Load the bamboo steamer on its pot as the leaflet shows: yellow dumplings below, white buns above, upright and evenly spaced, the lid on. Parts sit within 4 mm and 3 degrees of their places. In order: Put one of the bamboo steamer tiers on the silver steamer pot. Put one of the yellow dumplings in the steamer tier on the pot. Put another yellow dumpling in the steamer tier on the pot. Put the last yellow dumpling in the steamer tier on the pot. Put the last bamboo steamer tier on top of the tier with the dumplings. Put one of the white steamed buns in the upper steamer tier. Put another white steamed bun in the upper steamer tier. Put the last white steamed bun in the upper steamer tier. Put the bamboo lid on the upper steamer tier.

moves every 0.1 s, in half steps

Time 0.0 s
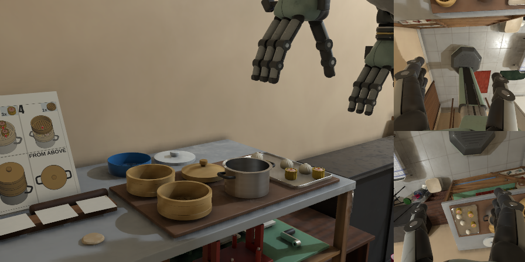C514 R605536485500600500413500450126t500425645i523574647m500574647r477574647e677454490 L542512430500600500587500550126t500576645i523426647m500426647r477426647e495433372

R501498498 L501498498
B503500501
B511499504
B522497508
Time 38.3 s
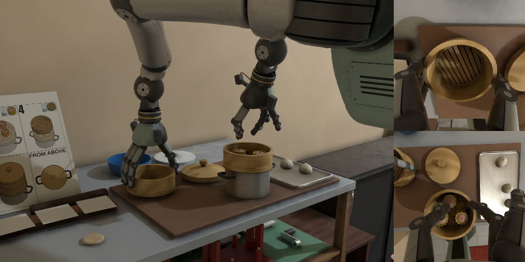C514 R533559517483594530579495561035t500473645i523598633m500525646r477598634e594455530 L467589506500600500584500554126t500574645i523434648m500430647r477435648e472479441

R579490579t500499500m500501500r500506495 Li500514501
R583522584i500503497e597514546
R581546578r500502498e588528540 Li500514502
R578560569e580540534
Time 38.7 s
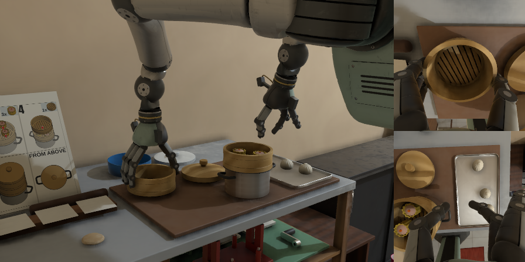C514 R550566535483594530579495561036t500472645i523600632m500526646r477600631e616457540 L467589506500600500584500554125t500574645i523434647m500431646r477435647e472479441

R577564562i500503497r500503497e583550531
R572566561i500503498e587570530 Lt500478506i500513502m500515503r500512502
R564566555e584582524
R546558542i500503497e563570514
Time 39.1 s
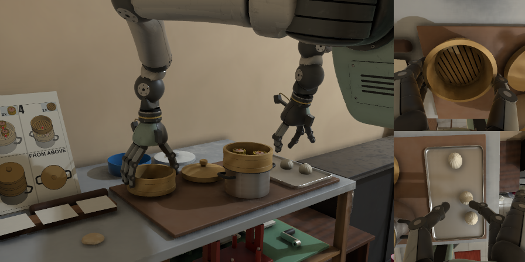C514 R565581547483594530579495561036t500472645i523601630m500526646r477600631e635471546 L467589506500600500584500554126t500574645i523434647m500431646r477435647e471479441

R528544526e537550506 Lt500479506m500514503r500511502
R513522510i500501499e516522502
hold
Lt500480506i500512502
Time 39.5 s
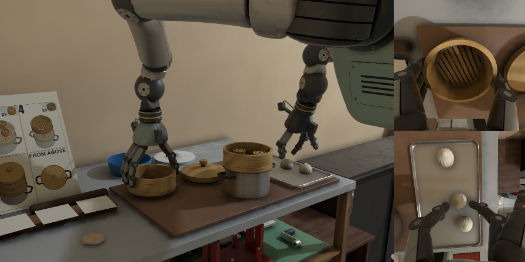C514 R568585550483594530579495561036t500472645i523603629m500526646r477600631e640477547 L467589506500600500584500554126t500574645i523434647m500431646r477435647e471479441

hold
hold
hold
L506478497
L516456496500502500500
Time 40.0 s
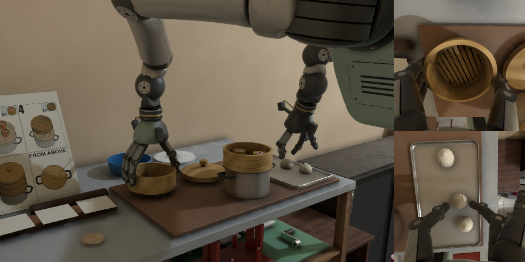C514 R567585550483594530579495561036t500472645i523603629m500526646r477600631e640477547 L467587506500600500584500554126t500574645i523434647m500431646r477435647e471478440

L540438495500508500500
L564430494500514500500
L579420496500518500500
L586418495499518499500e516444502
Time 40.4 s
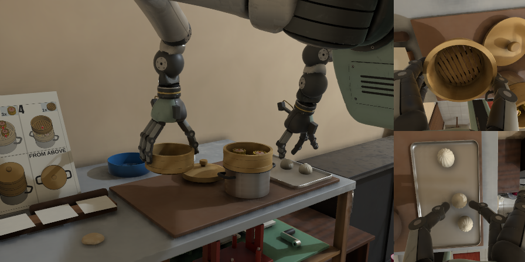C514 R567585550483594530579495561036t500472645i523603629m500526646r477600631e640477547 L482571505500600501590500544126t500574645i523434647m500431646r477435647e471468438

L586420497499518499500
L588422502499518499500
L592426500499520499500
L596434499500520497500
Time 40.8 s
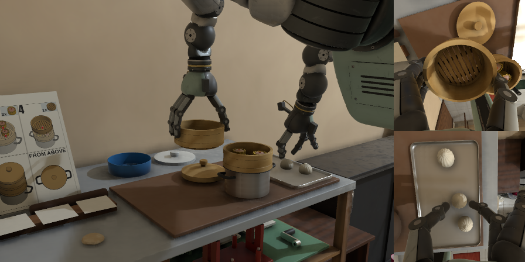C514 R567585550483594530579495561036t500472645i523603629m500526646r477600631e640477547 L501554506500600500595499531126t500574645i523434647m500431646r477435647e476457439

L602454499501518499500
L606474501501520499500
L606498501499520499500
L598514503499516499500
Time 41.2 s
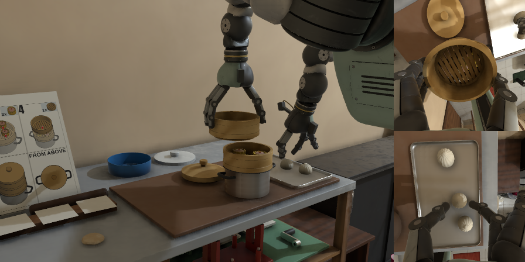C514 R568585550483594530579495561036t500472645i523603629m500526646r477600631e640477547 L524551506501600500598499517126t500574645i523434647m500431646r477435647e484453446

L568530498499510499500
L534534495501506499500
L510522493t500481506i500513503
L501508496
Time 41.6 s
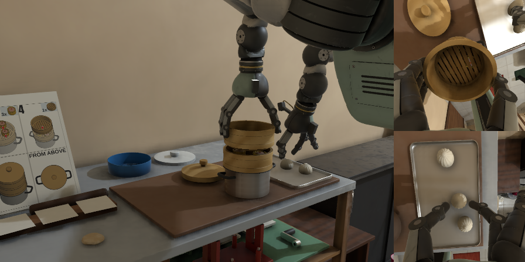C514 R567585550483594530579495561036t500472645i523603629m500526646r477600631e640477547 L531557506501600500599499514126t500575645i523434647m500431646r477435647e487457451

hold
Lt500478506i500514502r500512502
R501500499t500498500m500502500 Lt500476506i500515502m500515503r500513502
R500506500t500494500m500506500 L499498496
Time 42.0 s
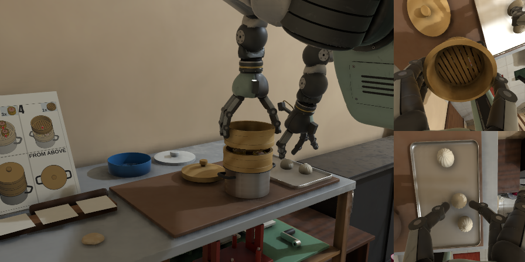C514 R568585550483594530579495561038t500471645i523603629m500527646r477600631e640477547 L531557506502600500599498514125t500574645i523434647m500431646r477435647e487457451

R499516501 L496502496t500478506
R497526500 L497508497
R499532499 L499512496t500480506i500514503r500512502
R501528496 L501512496
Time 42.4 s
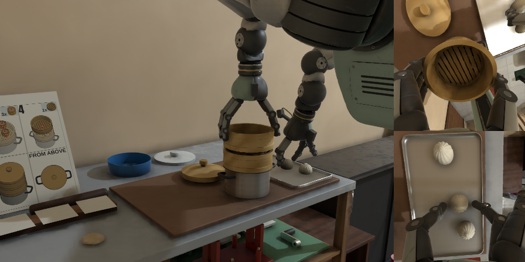C514 R567592550483594530579495561047t500467645i523603629m500532646r477600631e638481547 L531559506502600500599498514126t500574645i523434647m500431646r477435647e487458452

R501518499 L501510496
R500510497 Lt500481506m500514503r500511502
hold
L500498497
Lt500478506r500512502
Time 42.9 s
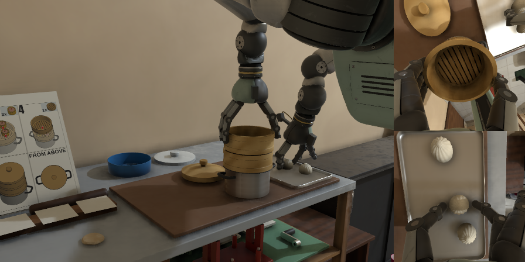C514 R567594550483594530579495561048t500466645i523603629m500532646r477600631e638482547 L531560506502600500599498514126t500574645i523435647m500431646r477436647e487459452

hold
hold
L499498496
hold
Lt500480506m500515503
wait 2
Rt500503500m500497500r500502498 L500500497t500490504i500507502m500507502r500506501
Rt500507500m500493500 Lt500499500i500500501m500499500r500500501
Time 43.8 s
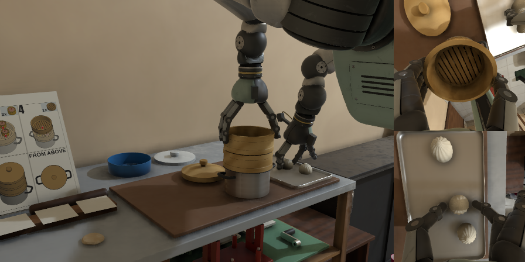C514 R567594550483594530579495561047t500467645i523603629m500532646r477600631e638482547 L531560505502600500599498514126t500575645i523434647m500431646r477435647e487459452

Rt500510500m500490500 Lt500501500i500499500r500499500
Rt500501500m500498500 L497498497
Rt500503499i500497503m500496499r500501499 L497494497i500499500m500499500r500499500
Rt500503500i500494505m500495499r500499500 L500490497t500500501
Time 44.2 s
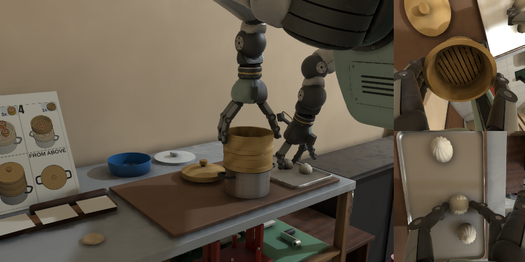C514 R567594550483594530579495561036t500472645i523602629m500526646r477599632e638482547 L530560505502600500599498514126t500577644i523433647m500429646r477434647e487459452

Rm500495499 L500474497t500504498i500496500m500495500r500496500
Rt500503500r500499500 L497458500t500507496i500490497m500492498r500489497e507472493
Ri500496503 L481440507499500501500t500508495i500488496m500491497r500487496
Ri500496503 L460432516t500505497r500490496
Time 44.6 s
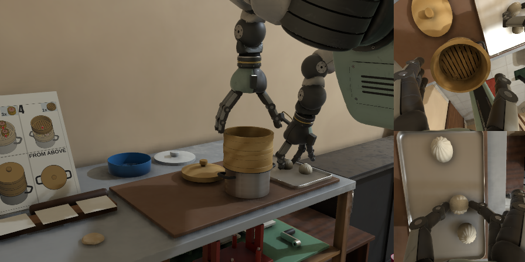C514 R567594550483594530579495561034t500473645i523597634m500525646r477594636e638482547 L530554506501600500599499514126t500581642i523426646m500423645r477427646e488453450

L430448526499500504500t500501499
L406474532500500506500
R499496499 L395494535500500506500
R499490499 L390508533500500506500
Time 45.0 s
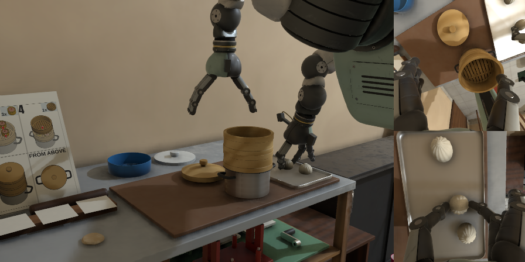C514 R568594550483594530579495561034t500473645i523593637m500525646r477593637e638482547 L514545513499600500599502514126t500583640i523420643m500419643r477420643e487450447

R497474497 L402532531498500507500
R495456491500496500500 L412556527498500507500
R481436477500484500500 L430572523501500507500
R467422463500472500500 L446576519501500507500
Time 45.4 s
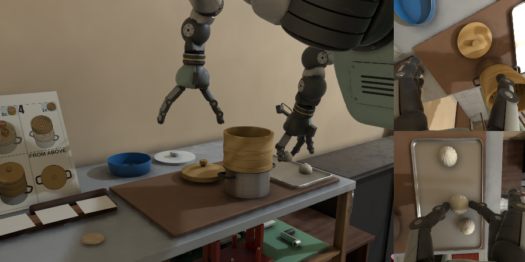C514 R565585549481594529576495565034t500473645i523593637m500525646r477593637e639478547 L491556521494600498599506514126t500583640i523419643m500419643r477419643e487457452

R456414451500464500500e486446494 L462562512
R452412444500462500500 L474542505501500504500
R449410441501460499500 L487522501
R449414441500460500500
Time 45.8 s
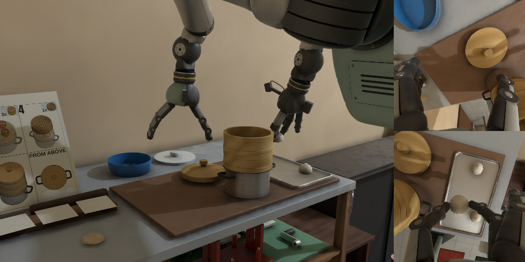C514 R555566537474594523555495584034t500473645i523593637m500525646r477593637e635466545 L485566523491600498599509514126t500583640i523419643m500419643r477419643e488464455

R447412442500460500500
R447412442500458500500
R446418441500458500500e472452482
R445434437500458500500e464460482
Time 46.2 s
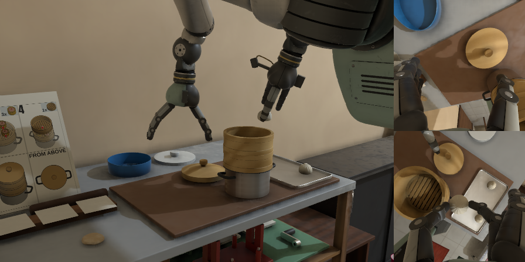C514 R543548525468594514526494596034t500473645i523593637m500525646r477593637e630455542 L485566523491600498599509514126t500583640i523419643m500419643r477419643e488464455

R436472431499458499500e442482486
R428510428499460499500e424506490
R429538429499462501500e418524490
R440548435499468501500
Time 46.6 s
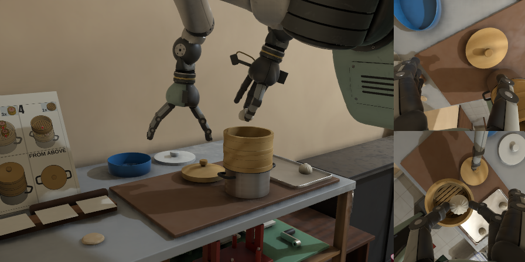C514 R528548510466594504496495600034t500473645i523593637m500525646r477593637e615455539 L485566523491600498599509514126t500583640i523419643m500419643r477419643e488464455

R467548460500480500500
R493544484501492501500
R504526496500498503500
hold
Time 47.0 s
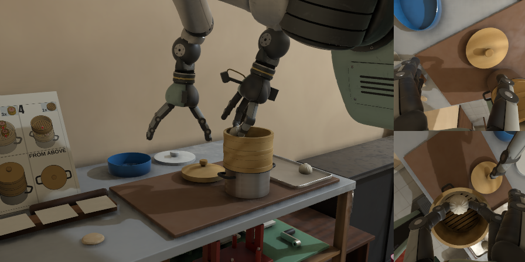C514 R524557505466594501487495599034t500473645i523593637m500525646r477593637e608460539 L485566523491600498599509514126t500583640i523419643m500419643r477419643e488464455

hold
hold
R497512497
R496524499
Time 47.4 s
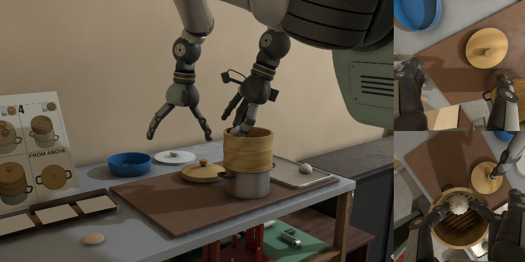C514 R524558505465594500487495599034t500473645i523593637m500525646r477593637e608461539 L485566523491600498599509514126t500583640i523419643m500419643r477419643e488464455

R496526499
R499520499
R500512497
R501506499
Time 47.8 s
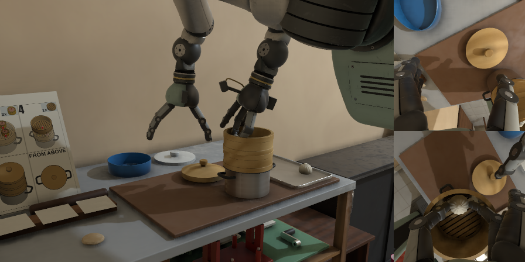C514 R523563505465594500487495599034t500473645i523593637m500525646r477593637e606464539 L485566523491600498599509514126t500583640i523419643m500419643r477419643e488464455

hold
hold
R501500496
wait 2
Rm500498500r500502499
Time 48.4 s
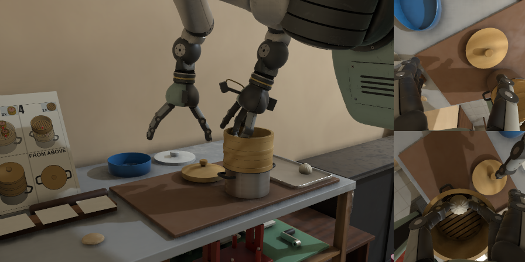C514 R523563505465594501487495599034t500473645i523593637m500525646r477594637e606464539 L485566523491600498599509514126t500583640i523419643m500419643r477419643e488464455

Rt500501500m500499500r500501499
Rt500499500m500501500r500501500
hold
Rt500498500m500501500
Rr500499501
Rt500498500m500502500
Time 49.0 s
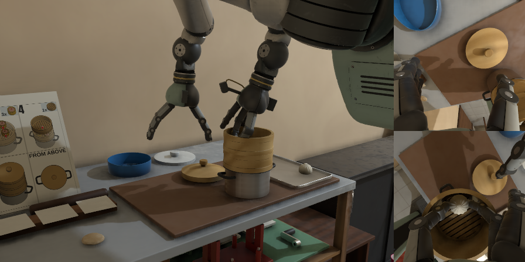C514 R523563505465594500487495599035t500472645i523593637m500525646r477594637e606464539 L485566523491600498599509514126t500583640i523419643m500419643r477419643e488464455

Rt500498500
hold
R501498499t500497500m500503500
R501492499
R503474500
R507452502500506500500m500503500
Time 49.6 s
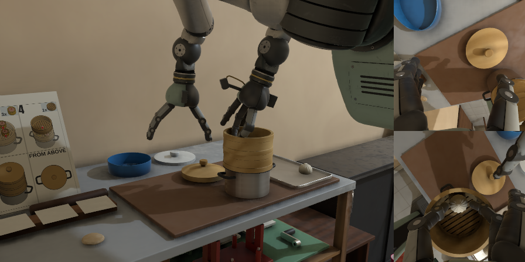C514 R524560505465594500487495599040t500470645i523593637m500527646r477594637e607463539 L485566523491600498599509514126t500583640i523419643m500419643r477419643e488464455

R518430507500522500500t500501500m500501500
R534416515500540500500t500501500i500504497r500504497
R555418528500558500500i500506495m500499500r500506495e540442489
R574436542501570499500i500508494r500506495
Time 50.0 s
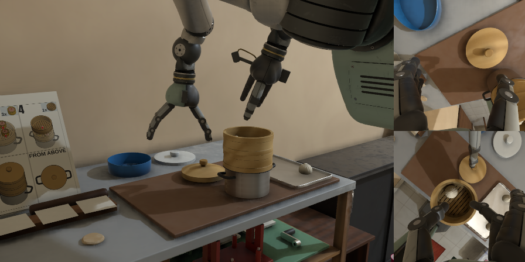C514 R533543510467594512521495598040t500470645i523597634m500528646r477597634e614452538 L485566523491600498599509514126t500583640i523419643m500419643r477419643e488464455

R587472553501574499500i500506495r500505496
R591512554499572499500i500504497
R584548550499570499500i500501499r500504496
R577574542501570499500i500502498e493516507
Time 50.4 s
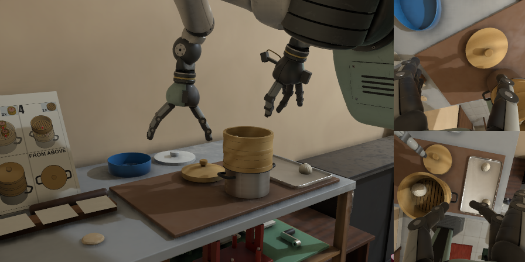C514 R550546521476594525564496577039t500470645i523601631m500528646r477600631e623451539 L485566523491600498599509514126t500583640i523419643m500419643r477419643e488464455

R569582537501568499500r500502498e476512501
R564584535501568499500e476528507
R566586539501568499500i500503497
R567584544501568499500
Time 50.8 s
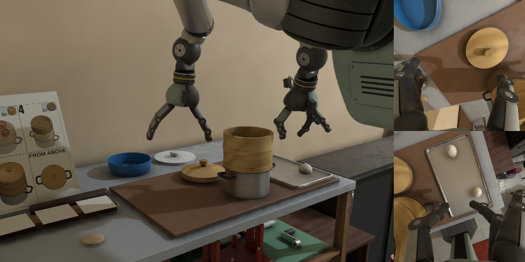C514 R566567531495594534595495529039t500470645i523600631m500528646r477603629e620457541 L485566523491600499599509514126t500583640i523419643m500419643r477419643e488464455

R563580542500564500500
R553574535500556500500
R539560523500542500500
R525544512501524499500
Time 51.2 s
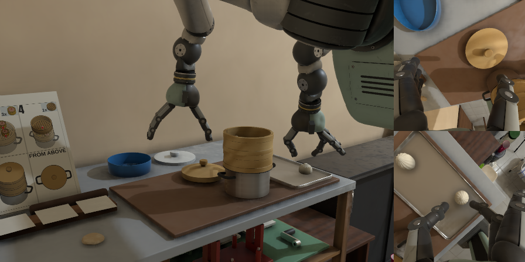C514 R577582538507594533600495492039t500470645i523600631m500528646r477603629e620469544 L485566523491600498599509514126t500583640i523419643m500419643r477419643e488464455

R513522504503510500500
R504506499
R500498497500500500500
hold
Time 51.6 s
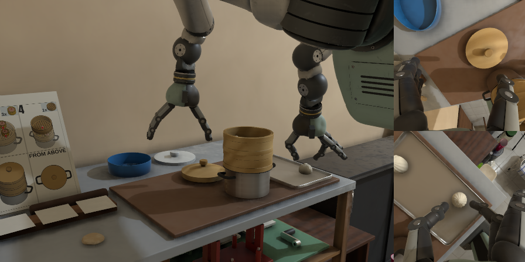C514 R578584539509594534599494490039t500470645i523600631m500528646r477603629e620472545 L485566523491600498599509514126t500583640i523419643m500419643r477419643e488464455

hold
R501506499t500498500m500502500
R501518501t500496500m500505500
R501528501e493514501
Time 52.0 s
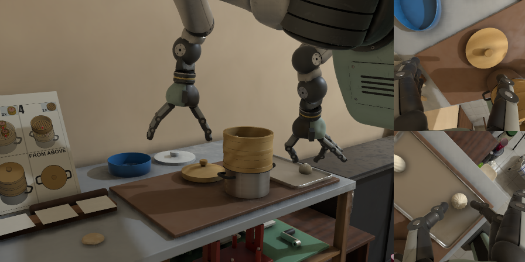C514 R578587539509594534599494490044t500469645i523600631m500530647r477603629e620473545 L485566523491600498599509514126t500583640i523419643m500419643r477419643e488464455

R501534499
R501530499
R501522499
R501510499
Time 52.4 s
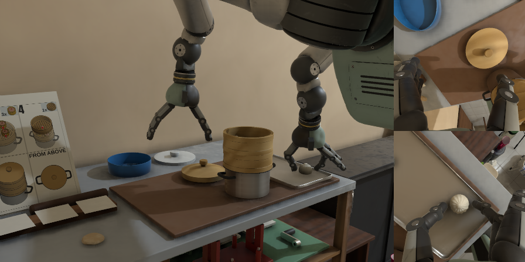C514 R579593539509594534599494490048t500467645i523600631m500532646r477603629e618477545 L485566523491600498599509514126t500583640i523419643m500419643r477419643e488464455

R500502497
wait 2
Rt500502500i500502498m500498500
Rt500505500m500495500
Rt500509500m500492500
Rt500510500m500489500
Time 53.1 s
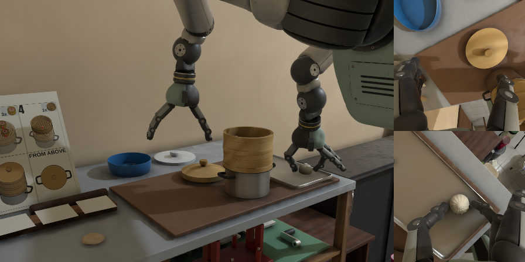C514 R578593539509594534599494490041t500470645i523600632m500529646r477603629e618477545 L485566523491600498599509514126t500583640i523419643m500419643r477419643e488464455

Rt500503499i500502498m500496499r500499501
Rt500502499i500500499m500496499r500495504
Ri500499501r500494505
R501496499t500504499m500495499r500494505
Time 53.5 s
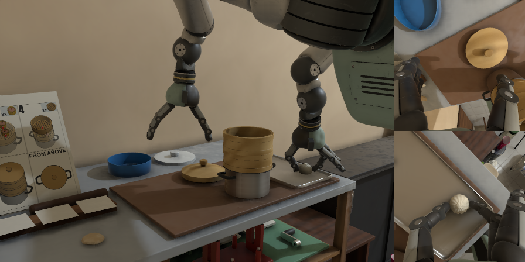C514 R578593539509594534599494490035t500473645i523598633m500525646r477600631e618477545 L485566523491600498599509514126t500583640i523419643m500419643r477419643e488464455

R501490499r500495504
R500472497i500500499r500496503
R494454494500502500500i500499500
R480432485500506500500
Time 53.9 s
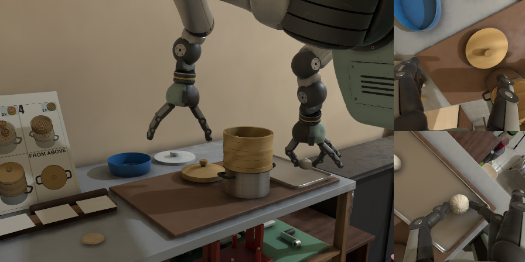C514 R578588539509594533599495489034t500473645i523597634m500525646r477594636e619474545 L485566523491600498599509514126t500583640i523419643m500419643r477419643e488464455

R465416475500508500500i500496503r500499501e473442484
R453406468500510500500e450420468
R448402466500512500500e446402455
R450398468501512499500e454402450
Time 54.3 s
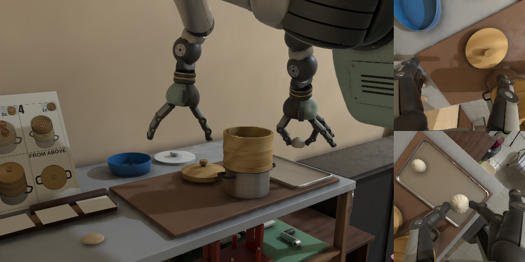C514 R569569534510594533598495482034t500473645i523593636m500525646r477594637e611457538 L485566523491600498599509514126t500583640i523419643m500419643r477419643e488464455

R454396467500512500500e466402441
R457394467500512500500e476410440
R455394468499512499500e477414433
R448400466499512499500e474428433
